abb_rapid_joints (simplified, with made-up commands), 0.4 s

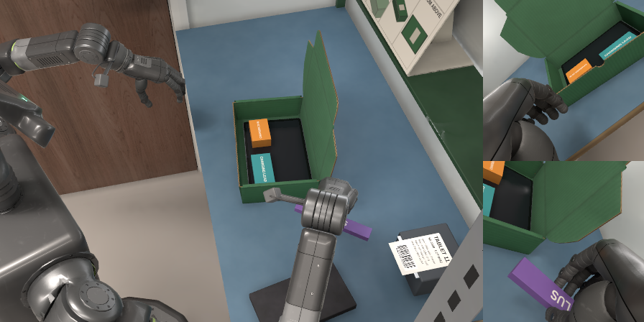R joints 53 44 -27 104 62 -82 2, 544 -232 125, 7 3 -100, 84 54 7, 20, tips 16 26 124, 21 62 125, 4 61 125, -12 59 122, -27 59 109. L joints 54 74 -37 127 76 -62 17, 441 252 154, 12 -8 -99, -84 52 -14, 63, tips 15 -8 124, 21 -86 126, 4 -86 125, -13 -86 122, -27 -86 110. Torso joints 231. Base. Camera 86 -610 1036, 35 52 -78, 80 -60 -4
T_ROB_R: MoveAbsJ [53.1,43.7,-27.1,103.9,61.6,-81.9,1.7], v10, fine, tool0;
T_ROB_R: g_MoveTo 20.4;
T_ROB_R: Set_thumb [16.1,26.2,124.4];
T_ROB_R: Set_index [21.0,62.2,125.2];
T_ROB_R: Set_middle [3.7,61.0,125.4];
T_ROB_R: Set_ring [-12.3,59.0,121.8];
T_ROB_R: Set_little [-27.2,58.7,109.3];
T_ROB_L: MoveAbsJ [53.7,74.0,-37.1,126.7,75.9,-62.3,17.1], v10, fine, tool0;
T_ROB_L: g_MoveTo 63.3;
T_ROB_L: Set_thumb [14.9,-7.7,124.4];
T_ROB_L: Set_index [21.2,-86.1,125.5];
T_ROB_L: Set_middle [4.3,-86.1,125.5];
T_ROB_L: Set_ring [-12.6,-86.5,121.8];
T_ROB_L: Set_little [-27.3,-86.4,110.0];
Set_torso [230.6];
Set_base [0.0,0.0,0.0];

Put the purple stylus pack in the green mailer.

T_ROB_R: MoveAbsJ [45.0,47.4,-26.6,130.9,49.1,-92.8,34.6], v300, fine, tool0;
T_ROB_R: g_MoveTo 5.2;
T_ROB_R: Set_thumb [15.2,47.5,118.2];
T_ROB_R: Set_index [20.5,50.2,121.2];
T_ROB_R: Set_middle [4.0,55.0,123.1];
T_ROB_R: Set_ring [-11.8,55.3,120.6];
T_ROB_R: Set_little [-27.2,58.7,109.4];
T_ROB_L: MoveAbsJ [53.7,73.9,-37.2,126.7,75.9,-62.4,17.1], v10, fine, tool0;
T_ROB_L: Set_thumb [14.8,-7.3,124.4];
T_ROB_L: Set_index [21.2,-86.5,125.5];
T_ROB_L: Set_middle [4.3,-86.2,125.5];
T_ROB_L: Set_ring [-12.6,-86.6,121.8];
T_ROB_L: Set_little [-27.9,-89.6,108.5];
Set_base [0.1,-0.1,0.0];
